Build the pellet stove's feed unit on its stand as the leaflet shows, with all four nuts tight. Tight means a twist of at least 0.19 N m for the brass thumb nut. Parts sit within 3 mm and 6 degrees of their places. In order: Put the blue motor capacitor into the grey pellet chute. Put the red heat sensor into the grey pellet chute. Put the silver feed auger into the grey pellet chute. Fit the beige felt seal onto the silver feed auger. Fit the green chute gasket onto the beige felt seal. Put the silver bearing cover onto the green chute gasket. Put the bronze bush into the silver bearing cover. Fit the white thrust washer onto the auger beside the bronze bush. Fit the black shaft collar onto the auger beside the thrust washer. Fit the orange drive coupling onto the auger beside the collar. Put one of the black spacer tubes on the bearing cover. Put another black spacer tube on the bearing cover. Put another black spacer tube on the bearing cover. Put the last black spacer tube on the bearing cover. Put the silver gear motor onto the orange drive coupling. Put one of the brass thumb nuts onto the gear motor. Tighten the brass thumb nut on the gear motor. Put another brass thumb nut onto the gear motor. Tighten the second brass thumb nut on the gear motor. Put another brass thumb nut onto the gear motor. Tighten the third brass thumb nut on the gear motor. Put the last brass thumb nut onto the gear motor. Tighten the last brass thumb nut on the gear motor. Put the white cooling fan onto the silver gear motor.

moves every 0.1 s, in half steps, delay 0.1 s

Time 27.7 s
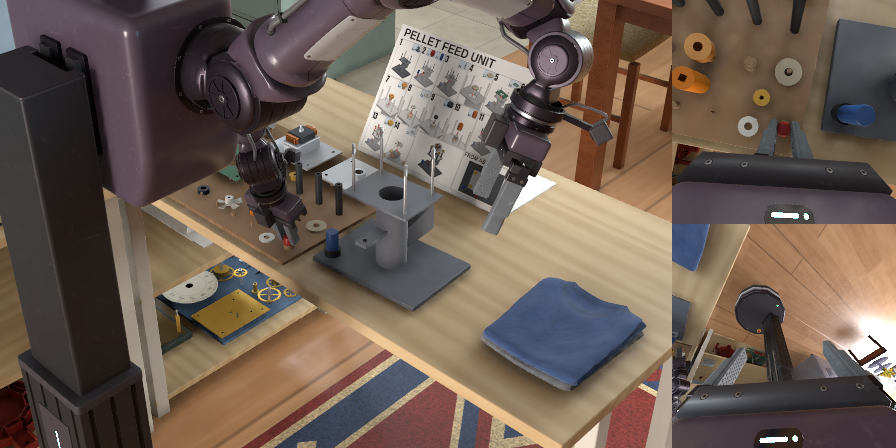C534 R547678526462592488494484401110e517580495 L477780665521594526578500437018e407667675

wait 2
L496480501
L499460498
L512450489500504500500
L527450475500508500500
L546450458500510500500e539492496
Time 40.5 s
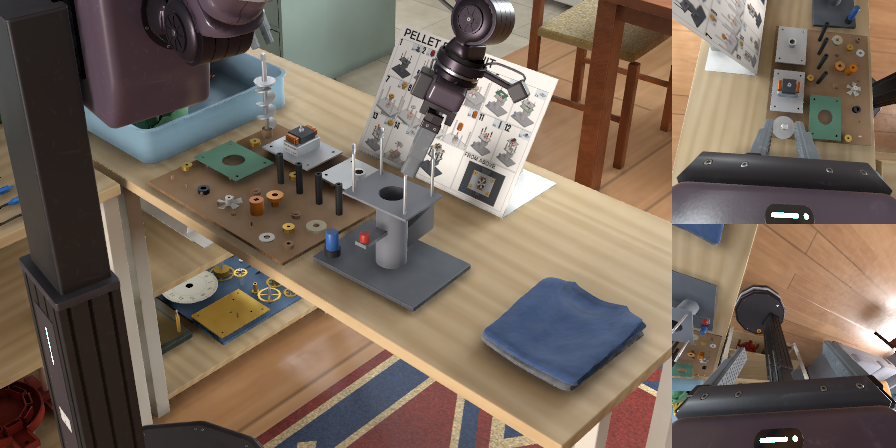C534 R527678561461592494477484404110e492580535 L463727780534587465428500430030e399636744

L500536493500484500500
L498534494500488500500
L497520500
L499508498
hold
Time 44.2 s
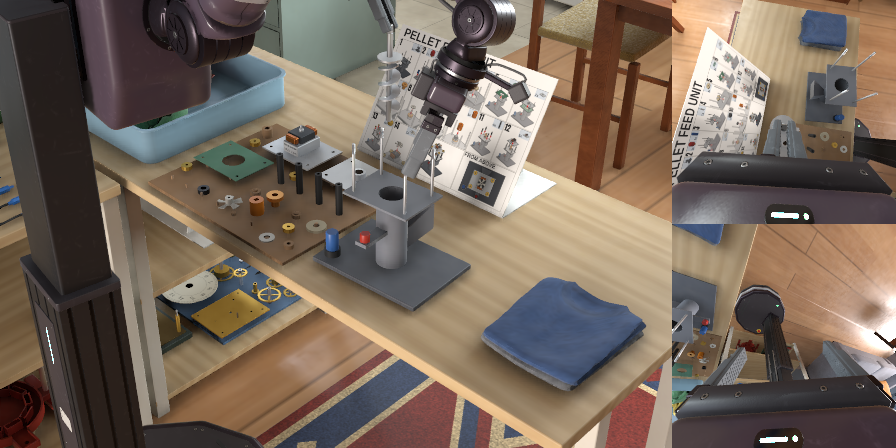C534 R527678561461592494477484404110e492580535 L532691711537587467433500426008e432626734

L529472401
L518472397
L507474395e536490471
L496478394e533490471
L486484396e528496474
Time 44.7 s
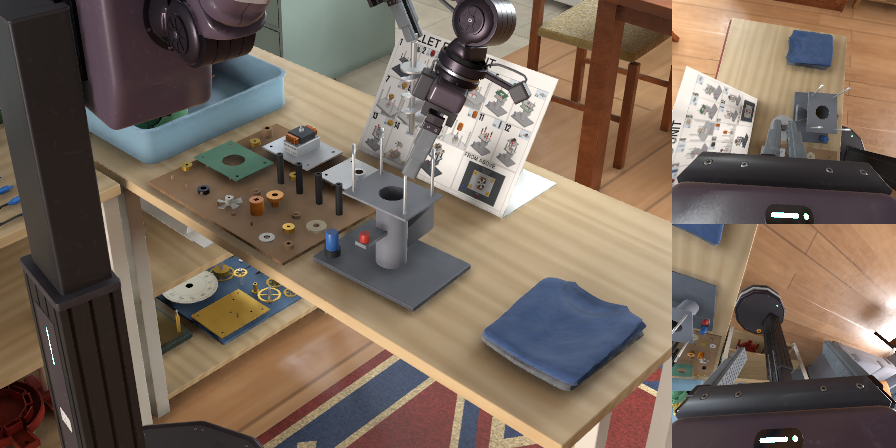C534 R527678561461592494477484404110e492580535 L539685682537587467433500426008e441624726

L475494402
L468502409
L463516423498502501500
L465522436
L470526450
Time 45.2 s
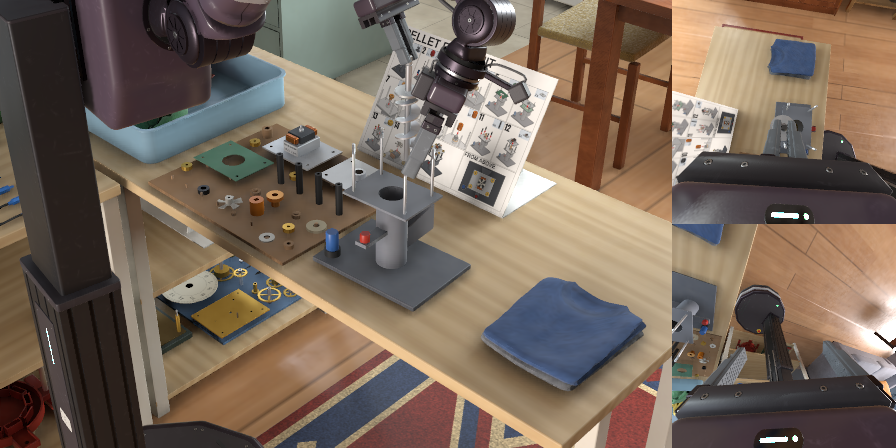C534 R527678561461592494477484404110e492580535 L532687658536587467432500426008e445627723

L474524462
L481520474
L485514483
hold
L494500499
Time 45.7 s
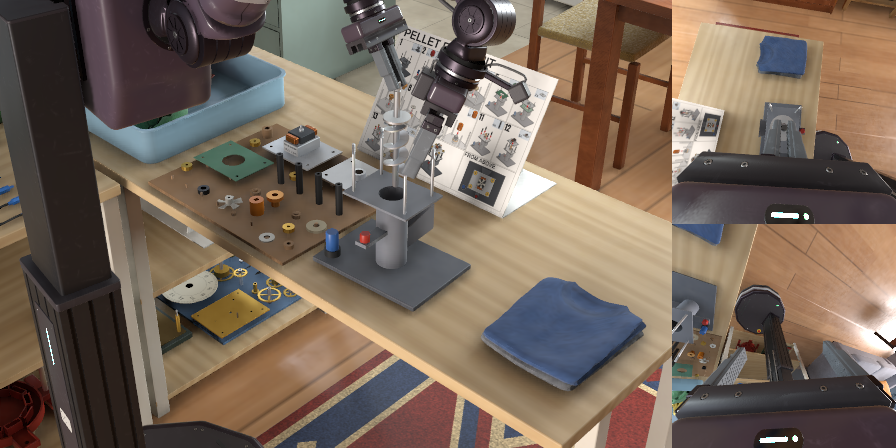C534 R527678561461592494477484404110e492580535 L528693649536587466432500427008e446631722

hold
hold
L496496501
hold
L494496502
L494496505
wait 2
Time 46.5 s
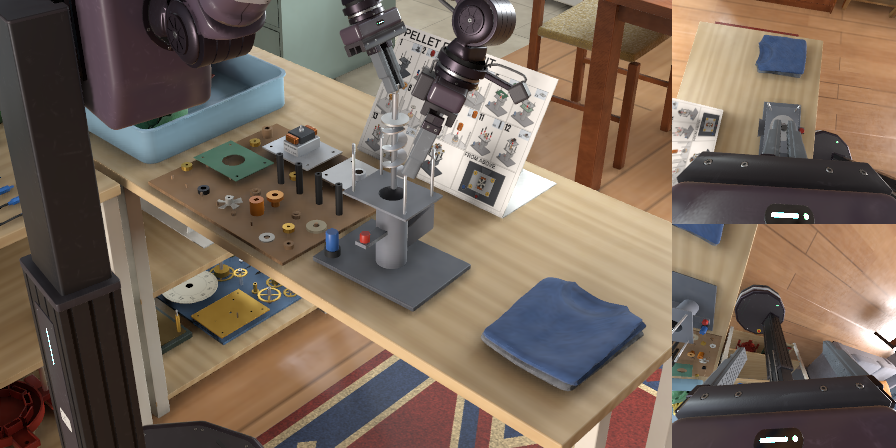C534 R527678561461592494477484404110e492580535 L528693650536587466432500427008e446631723

hold
L497500500
L496506498
L494512499
L496514501500500500500e503502498
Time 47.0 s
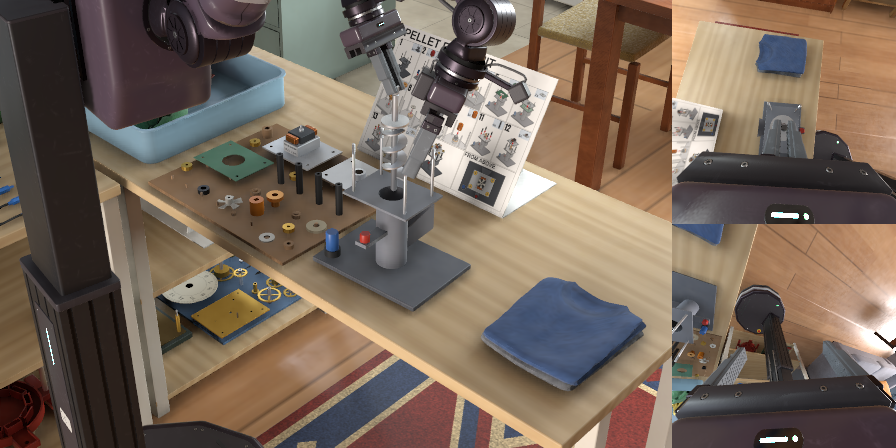C534 R527678561461592494477484404110e492580535 L527695649536587466432500427008e446632722

L497522502e505504496
L496528501
L494544502
L496554501
L496564501
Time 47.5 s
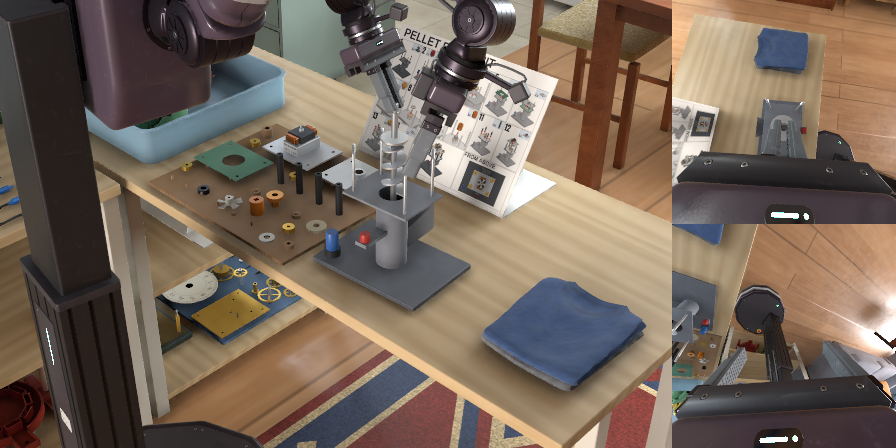C534 R527678561461592494477484404110e492580535 L527706649536587466432500427008e446637722

L496568501
L496566501
L496558501e504528489
L496550501e506522488
L496542501e506520488
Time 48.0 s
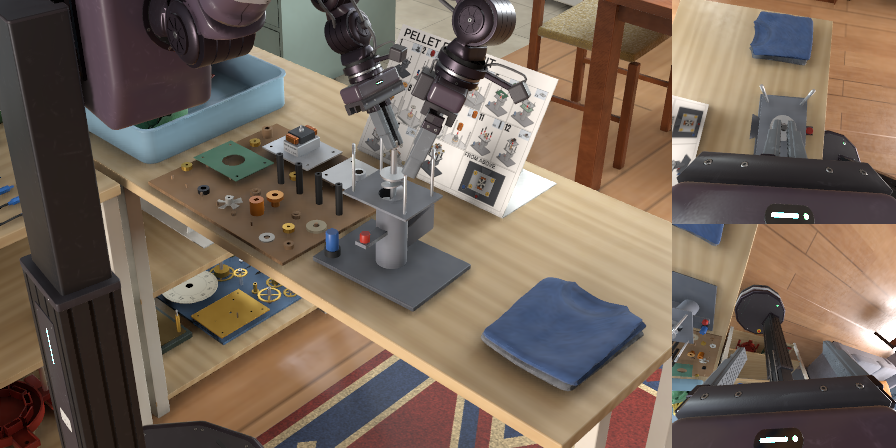C534 R527678561461592494477484404110e492580535 L528724650536587466432500427008e446646720

L496532501e504514492
L497518502
L496508501
hold
hold
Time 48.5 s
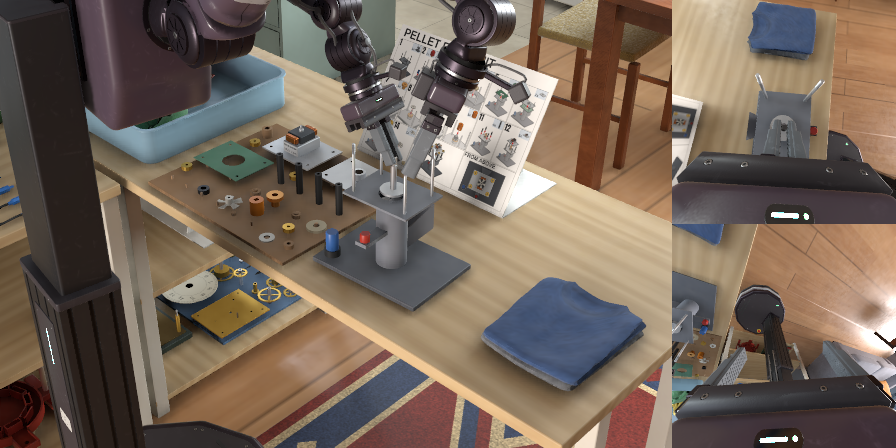C534 R527678561461592494477484404110e492580535 L527729649536587466432500427008e446648720

hold
L497496502
L497500502
L496504501
L496506501
L496506501
L496504501
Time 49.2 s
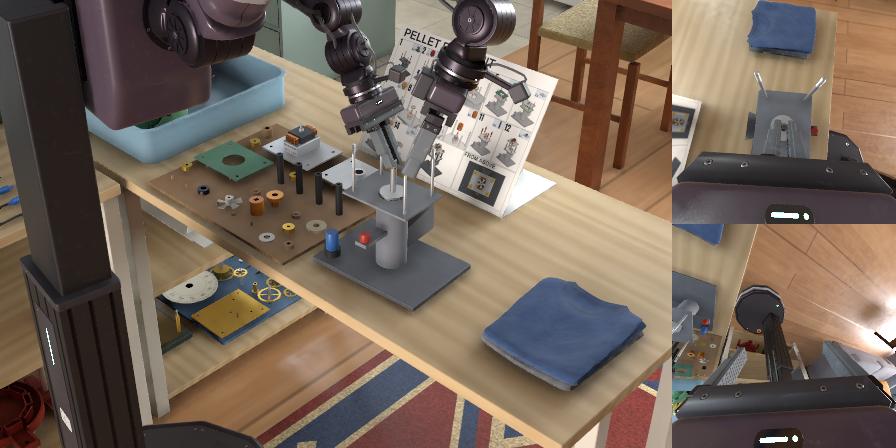C534 R527678561461592494477484404110e492580535 L527731650536587466432500427008e446649719

L498506501
L498504501
L497504502
L496506501
hold
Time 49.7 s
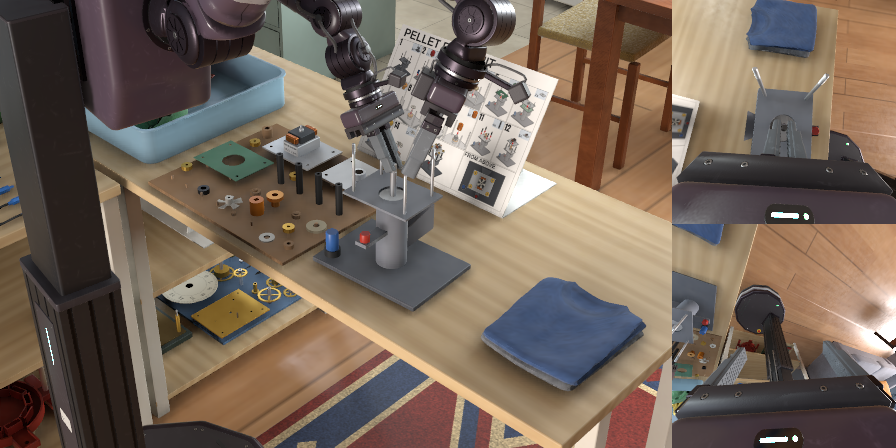C534 R527678561461592494477484404110e492580535 L527733650536587466432500427008e446650719

L497500500
hold
hold
L497496500
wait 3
L498498501500500500522
hold
hold
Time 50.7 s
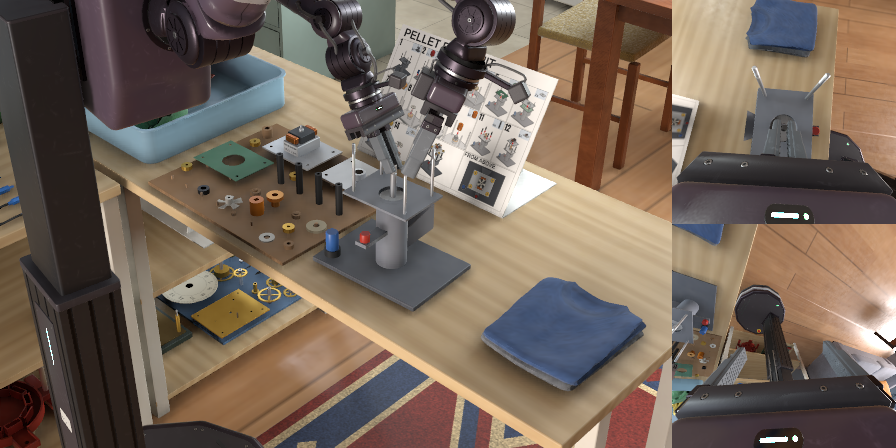C534 R527678561461592494477484404110e492580535 L527733650536587466432499427008e446650719

hold
hold
L496500501
hold
hold
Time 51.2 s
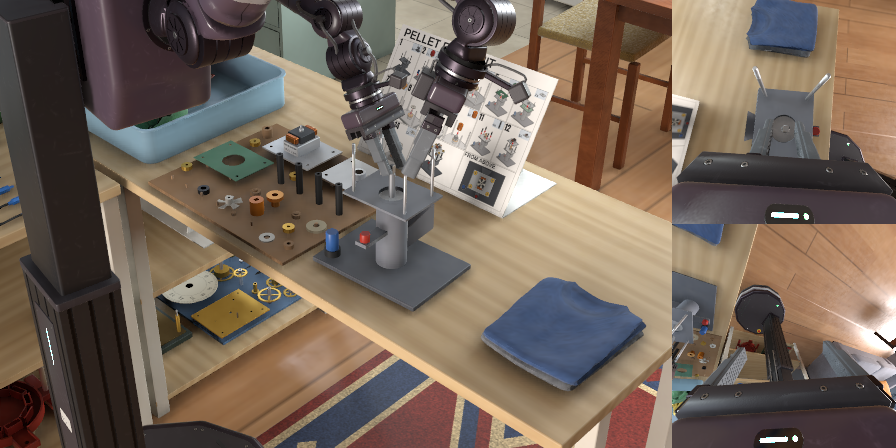C534 R527678561461592494477484404110e492580535 L527734650536587466432500427030e446650719

R496498501
hold
hold
L496476501
L494454502501500502500
L484448502505502504500
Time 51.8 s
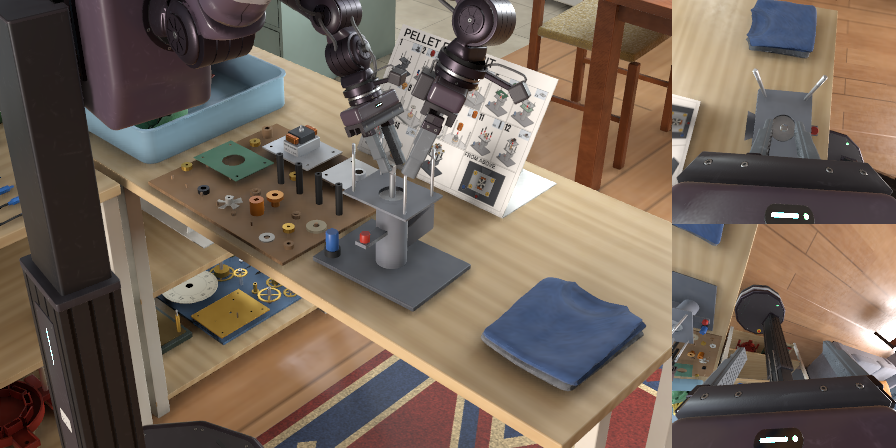C534 R527678561461592494477484404110e492580535 L527729650535587467432500427030e446648720

L468456501508504507526
L446480505509504508500
L427508512510506510500
L419536525512506513500e485496516
L422554535513506515500
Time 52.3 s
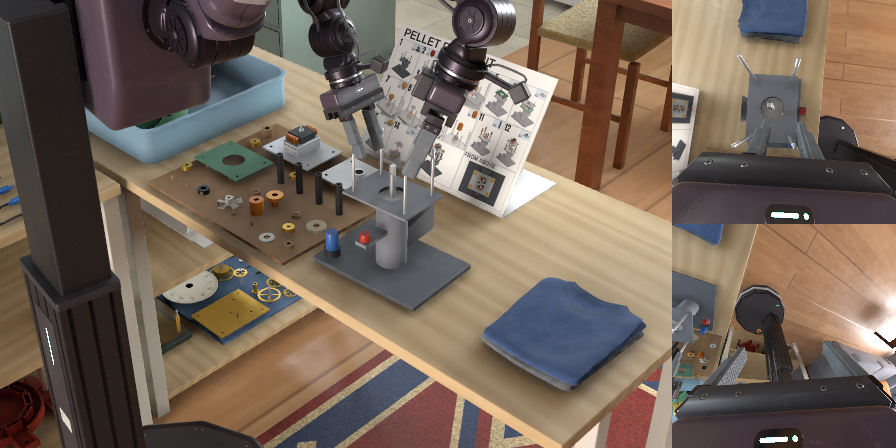C534 R527678561461592494477484404110e492580535 L512727652526593474429500430051e444644723

L430566547515508514500
L438570551515508514500
L448572558515508514500
L456576562515508514500
L464576562514508512500e502514493
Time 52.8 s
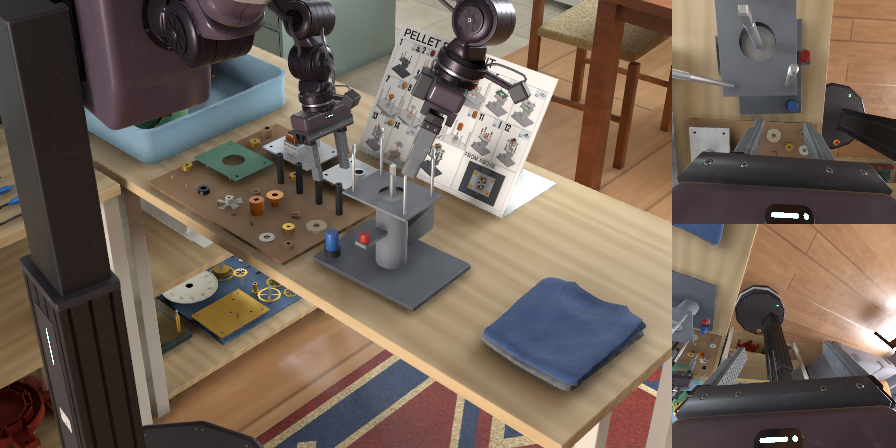C534 R527678561461592494477484404110e492580535 L497747667512598486424500435056e440649726

L471578561516508511500
L477578557516506511500
L481576549516506511500
L487564532512506509500
L490548517509504506500
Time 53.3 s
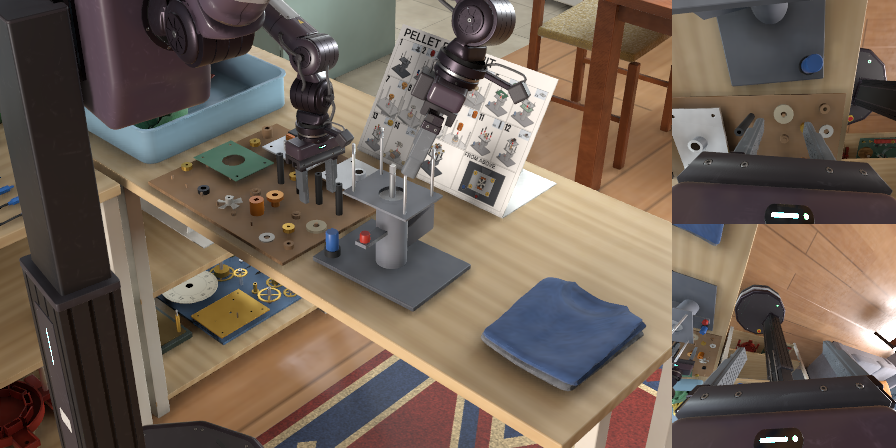C534 R527678561461592494477484404110e492580535 L491768681501600498420500440056e443655720

L493526508
hold
hold
L498498501500500500500
hold
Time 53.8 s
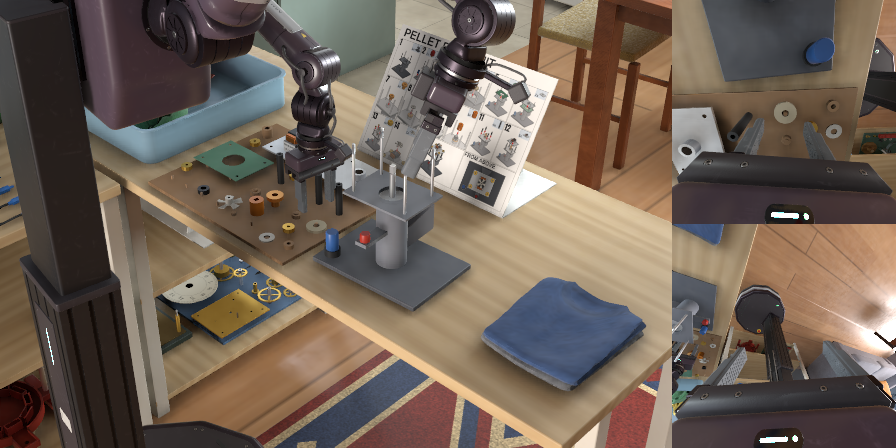C534 R527678561461592494477484404110e492580535 L491771682500600500419500441056e443657719

hold
hold
hold
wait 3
L498520497
L497540492
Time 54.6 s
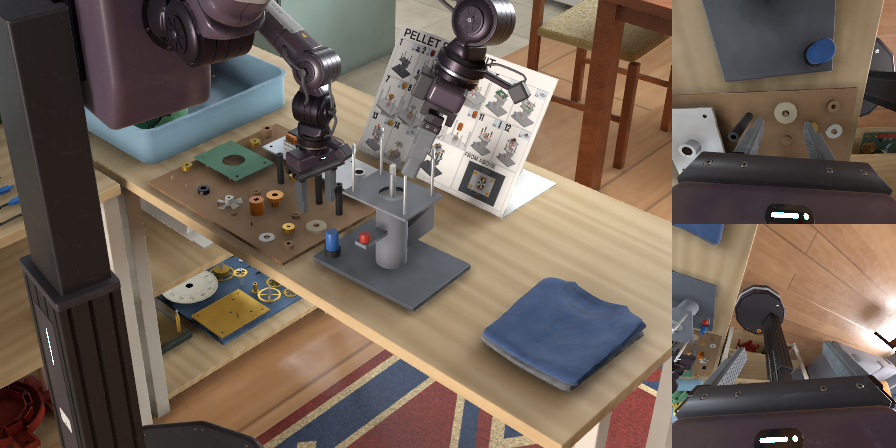C534 R527678561461592494477484404110e492580535 L491772682500600500419500441056e444658718

L495546494
L496542498e508522477
L496534501
L498522501
L496510501
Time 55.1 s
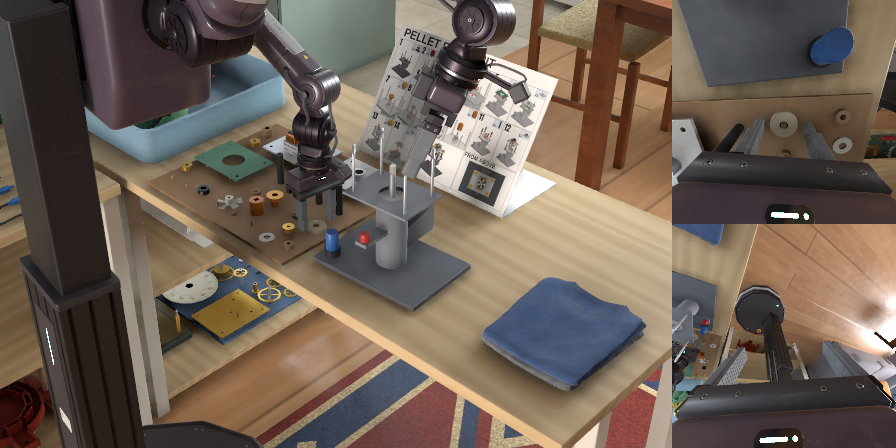C534 R527678561461592494477484404110e492580535 L491783681500600500419500441056e445664713

hold
hold
L498498501500500500474
hold
hold
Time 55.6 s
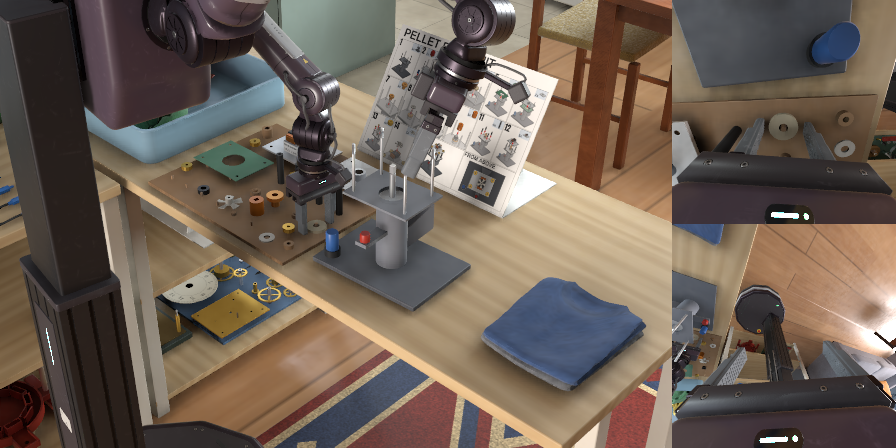C534 R527678561461592494477484404110e492580535 L491784681499600500419500441056e445664713

hold
hold
hold
hold
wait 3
L498478501500502500500
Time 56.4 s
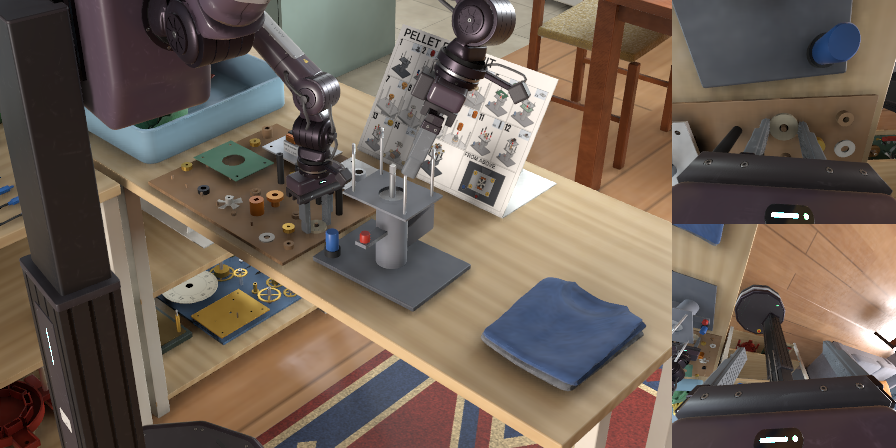C534 R527678561461592494477484404110e492580535 L491784681499600500419500441040e445664713

L498454501500508500500
L497436502500522500500
L497426502500538500500
L496418505500548500500e509434523
L496416508500550500500e507428522
